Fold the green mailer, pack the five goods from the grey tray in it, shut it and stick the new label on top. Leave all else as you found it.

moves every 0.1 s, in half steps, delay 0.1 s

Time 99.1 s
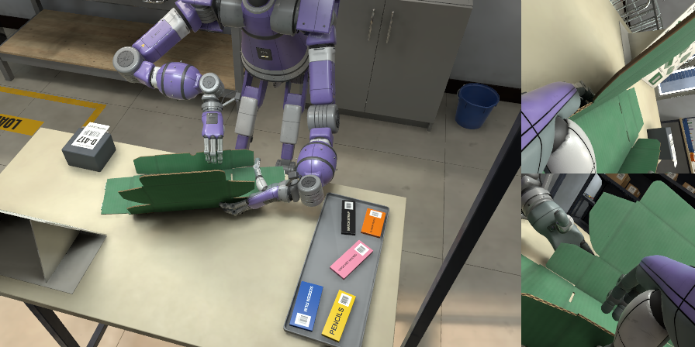C548 R464769505500593464502464407040t515519625i521574625m504574625r488575621e392729573 L479765476428494569563453562096t515536606i521370607m504369608r487370605e547755530

hold
R494502502506496501500t500501500i500499500m500499500
R488504504510494500500t500505500i500495500m500495500r500496500
R482504503511494501500
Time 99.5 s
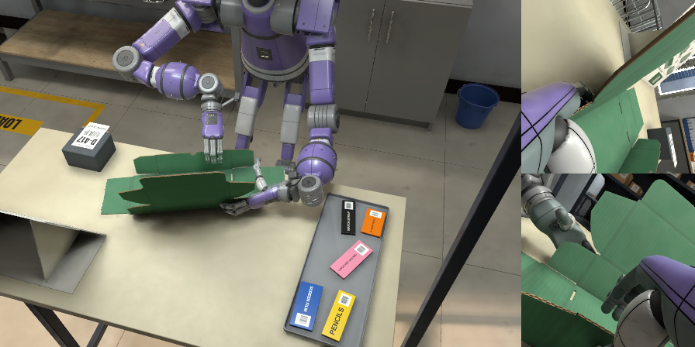C548 R463769505501594466504466406038t515520624i521573625m504573625r488575621e391729573 L479765476428494569563453562096t515536606i521370607m504369608r487369605e547755530

R484504502513492500500t500507500i500493500m500493500r500494500
R484504502514492502500t500504500i500495500m500495500r500491500e485472504
R485504504513492500500t500506500i500493500m500493500r500494500 L504500502500498500500
R485504504513494500500r500494500 L524502504497490500500
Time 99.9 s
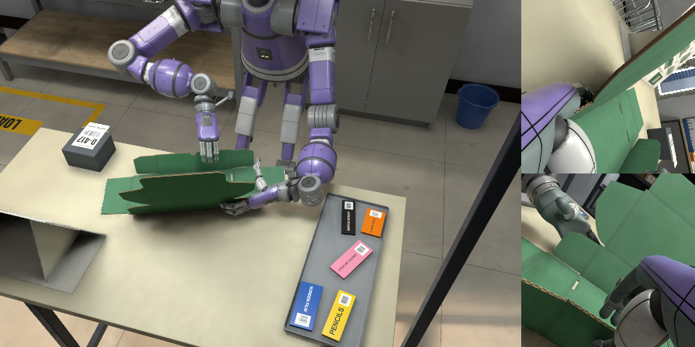C548 R459770506502597476509476403022t515528624i521565625m504565625r488565621e388723575 L479765476428494569563453562096t515536606i521370607m504369608r487369605e547755531

R485504504513492500500t500504500i500495500m500495500r500496500 L547506509493480498500
R484504502512492503500t500504500i500495500m500495500r500496500 L561506513490474497500
R485504504511494501500t500504500i500495500m500495500r500496500 L561506516492476499500
R491502502507496499500t500505500i500494500m500495500r500496500 L554504514496484501500
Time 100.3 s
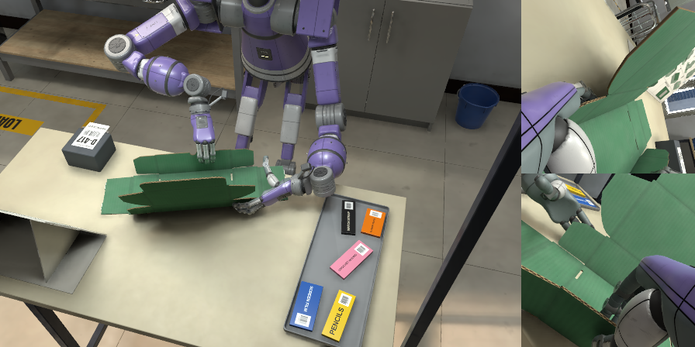C548 R456771507502599485514485402010t515533624i521558626m504558625r488560621e386720576 L489766478418499557551456574096t515536606i521371607m504369608r487369605e557763542

Rt500505500i500494500m500495500r500496500 L547500512498494501500
Rt500505500i500494500m500495500r500496500 L533494513499500498500
Rt500503500m500495500r500496500 L518494519496500495500
Rt501509497i500495498m500498499r500492500 L506492524496500495500
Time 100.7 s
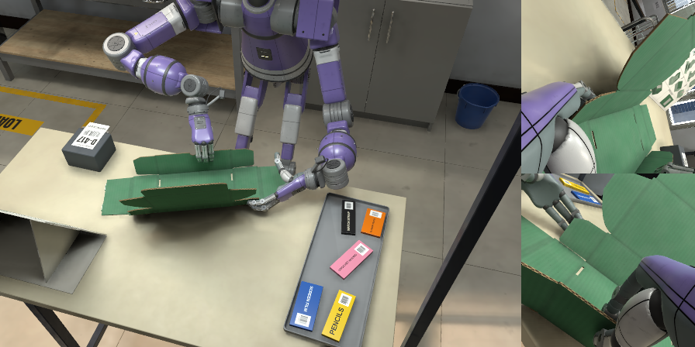C548 R456771507502599486515486402001t515537625i521553626m504553626r488556621e385719576 L496766480416501555549457576096t515536606i521370607m504369608r487369605e561764546

Rt502521491i499489494m500496497 L498492527496500495500
Rt504532484i499483491m501493495 L494490525498498497500
Rt504531484r501495497 L491490525
Rt504531484i500482491m501491495r501493497 L490490526501498502500
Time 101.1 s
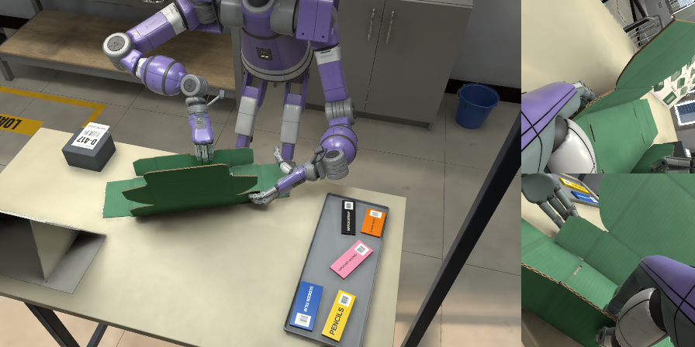C548 R456771507502599486515486402000t515539624i518552625m504552625r487551622e385719576 L496764485415505553546457578096t515536606i521370606m504369608r487369605e564766550

Rt505530485 L487490525500498503500
Rr501494497 L483492523498498501500
Rm500492496r502494497 L480492523500498500500m501502502
L479494522500498500500
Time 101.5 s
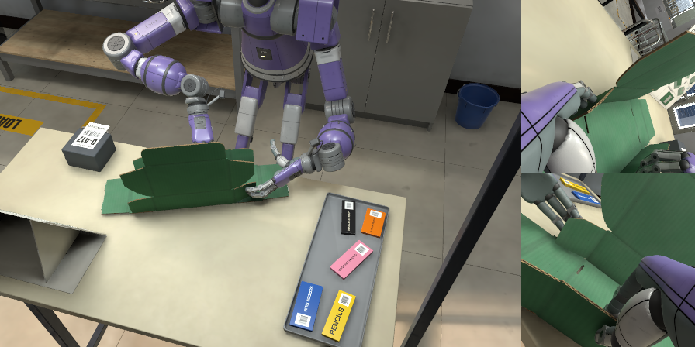C548 R456771507502599486515486402000t515539624i519551625m504551624r487550622e385719576 L493762490414505551545458579096t515536606i521370607m504368607r487369604e564768555

L478494517501496502500i501501501
L477496516m500503501
L474494515500498500500m500503501
L473494511500498500500i500501501
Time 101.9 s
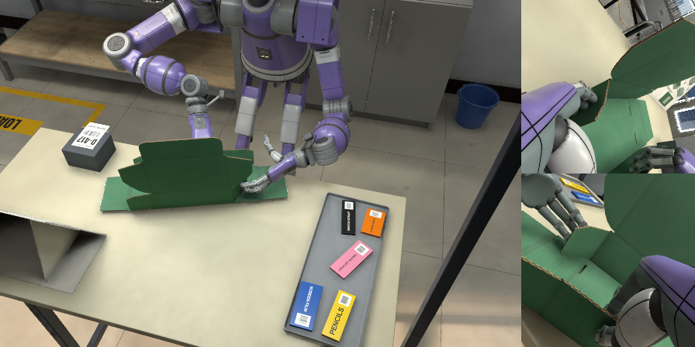C548 R456771507502599486515486402000t515539624i519552625m504551624r488550621e385719576 L488761494413504549543457580096t515536606i522370607m504369608r487369604e563770559

L472496509500496500500
Rt503530485i500480491r500498499 L472498506
L471498505500498500500
L471500502501498502500i499500500m500501501
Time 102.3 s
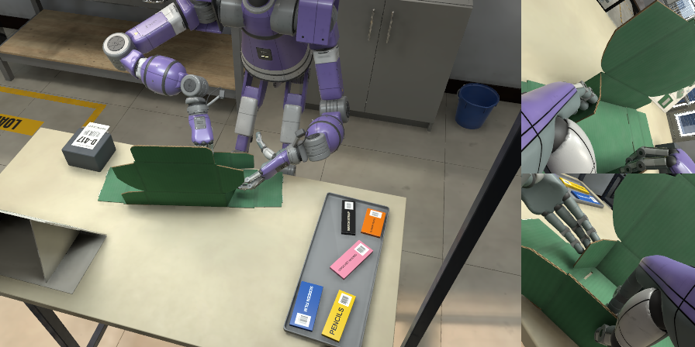C548 R456771507502599486515486402000t516540623i520553626m504551624r488548621e385719576 L483761495412505547541458581096t515536606i522371607m504370608r487369604e561771560

L472500499501496502500
Rt502529485i499478489r500498499 L472502496500496500500
L472502496
L474504492500498500500m500499499
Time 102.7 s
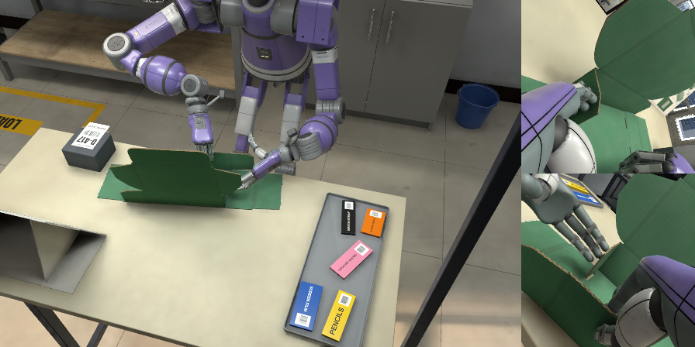C548 R456771507502599486515486402000t517541623i521553626m504550624r488548621e385719576 L476761495411504545539457582096t515536606i521370607m504371609r487369604e556772560

L475504491500496500500
L484504492
Lm500499500
hold
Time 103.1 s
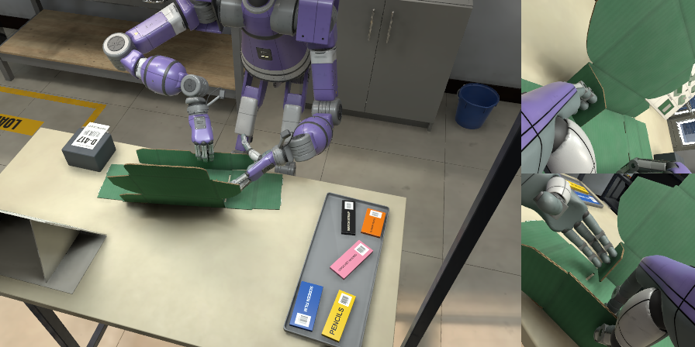C548 R456771507502599486515486402000t517540623i521553626m504550624r488548621e385719576 L473761493410504543537458582096t515536606i521370607m504370608r487369604e554772559

hold
Rt500529485m501494497
L515496506
L542492518i500500499
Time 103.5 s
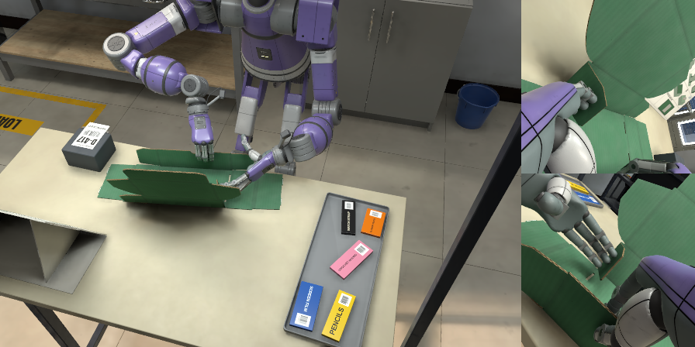C548 R456771507502599486515486402000t517540623i521553626m504550624r488548620e385719576 L473761493410504543537458582096t515536606i521370607m504369608r487369604e554772559

R502500503 L563490535
R508500507 L572494550497498500500
R510502510 L569500566493496498500
R511500511 L560506575489496496500i500500501
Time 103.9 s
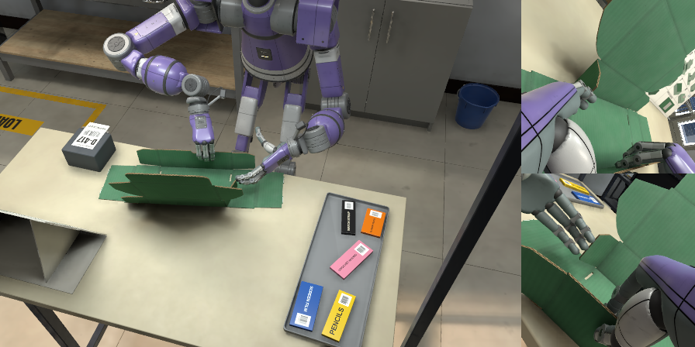C548 R457771508502599486515485402000t517540623i521553626m504551624r488548621e386720576 L486760501409506542536458584096t515536606i521370606m504369608r487369604e562772567

R510500513 L557508583486498495500e542496597
R511500511 L555508584486498495500e537490603
R511500511 L553508585486498495500e535482604
R511500511 L548508584485500494500e532474604
